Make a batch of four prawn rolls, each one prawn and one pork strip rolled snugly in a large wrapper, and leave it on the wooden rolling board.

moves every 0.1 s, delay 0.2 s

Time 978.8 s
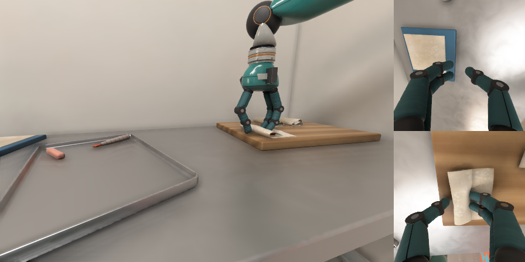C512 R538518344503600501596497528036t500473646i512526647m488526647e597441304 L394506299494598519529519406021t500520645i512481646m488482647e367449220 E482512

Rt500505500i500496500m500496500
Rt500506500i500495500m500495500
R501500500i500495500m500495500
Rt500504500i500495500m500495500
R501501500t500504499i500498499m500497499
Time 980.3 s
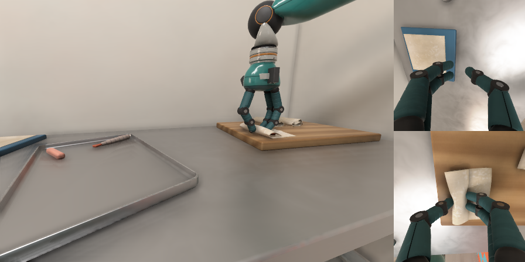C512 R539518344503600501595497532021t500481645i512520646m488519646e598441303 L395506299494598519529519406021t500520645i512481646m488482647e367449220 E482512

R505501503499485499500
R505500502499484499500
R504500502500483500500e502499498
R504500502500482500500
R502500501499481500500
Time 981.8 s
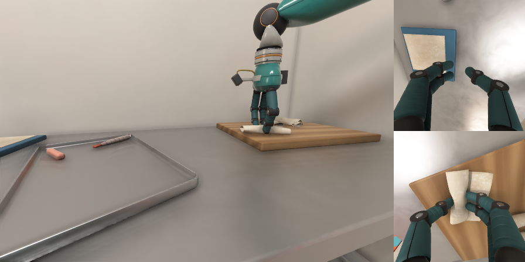C512 R543518345503600501494499600021t500481645i512520646m488519646e600444303 L395507299494598519529519406021t500520645i512481646m488482647e367449220 E482512

R500500500499470500500
R500501500499470499500
R500500501499471499500
R499500500499471500500
R500500500499471500500
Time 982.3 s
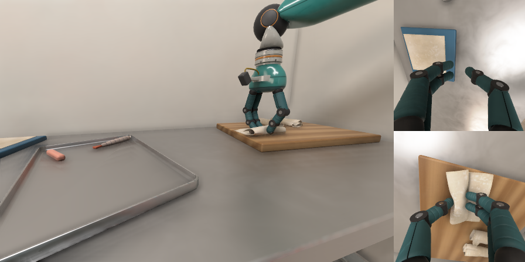C512 R543519345503600501446501584021t500481645i512520646m488519646e601445303 L395507299494598519529519406021t500520645i512481646m488482647e367450220 E482512

R500500500499471500500e500499499
R501501500499471500500
R500500500499470500500
R500500500499470499500
R500501500499471499500
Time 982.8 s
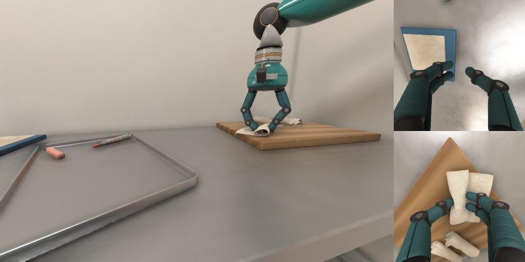C512 R543518345503600501407502538021t500481645i512520646m488519646e601445303 L394506299494598519529519406021t500520645i512481646m488482647e367449220 E482512

R500500500499471500500e499499500
R500500500499471500500
R500500500499470500500
R500501500499471500500
R500501500499474500500
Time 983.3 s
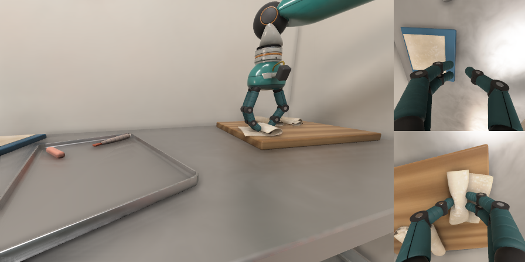C512 R543518346503600501402503482021t500481645i512520646m488519646e601445303 L394506299494598519529519406021t500520645i512481646m488482647e367449220 E482512

R500500500500477499500
R500501500500481499500
R499501500499486500500e499498500
R500501500500492500500
hold
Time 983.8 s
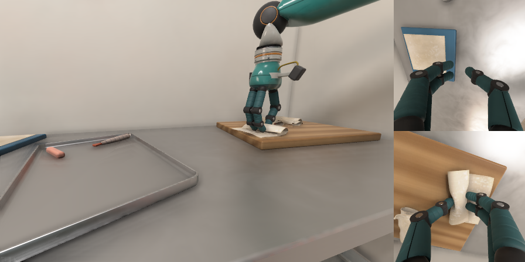C512 R543518346503600501419503441021t500481645i512520646m488519646e601446303 L394506299494598519529519406021t500520645i512481646m488482647e367449220 E482512

R500500500500500500500
hold
hold
R500500500500503500500
R499500500500506500500
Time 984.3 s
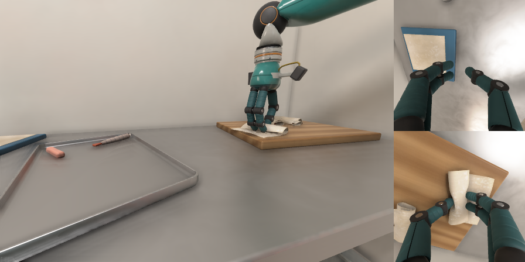C511 R543514350503600501422503438021t500481645i512520646m488519646e601441307 L395502302494598519529519406021t500520645i512481646m488482647e368445223 E482512

R498499500500509500500
R497499500500511500500
R496500501501511500500
R495500500501511500500
R495500500500510500500
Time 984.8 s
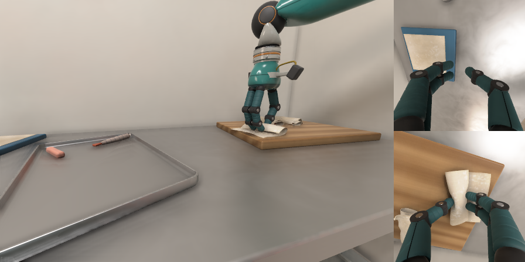C511 R542513350503600501413503450021t500481645i512519646m488519646e601441308 L395502302494598519529519406021t500520645i512481646m488482647e368445223 E482512

R495500500500509500500
R496500500500508501500
R497500500500507501500
R498500500500505500500
R498500500500503500500
